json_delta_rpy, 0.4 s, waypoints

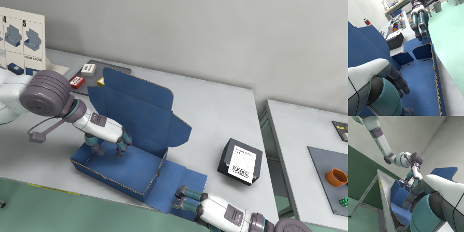R 636 -231 42, 1 60 -80, 2 80 60, 44, tips 21 26 153, 29 91 155, 5 90 155. L 663 61 57, 0 0 -100, -53 85 0, 34, tips 22 -31 153, 30 -85 155, 6 -85 155. Base. Camera 454 -207 599, 63 23 -74, 46 -88 13

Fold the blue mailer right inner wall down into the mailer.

{"right": {"position": {"x": 0.2, "y": 0.1, "z": 0.2}, "thumb": {"thumb_x": 0.2, "thumb_y": 0.6, "thumb_z": -0.1}, "index": {"index_x": 0.0, "index_y": 0.2, "index_z": 0.0}, "middle": {"middle_x": -0.2, "middle_y": 0.1, "middle_z": 0.0}}, "left": {"position": {"x": -0.4, "y": -2.0, "z": -43.5}, "rotation": {"roll": 0.0, "pitch": -0.2, "yaw": 0.8}, "grip": 0.28, "thumb": {"thumb_x": 0.1, "thumb_y": 0.3, "thumb_z": 0.2}, "index": {"index_x": 0.7, "index_y": 0.1, "index_z": 0.1}, "middle": {"middle_x": 0.0, "middle_y": -0.6, "middle_z": -0.8}}}
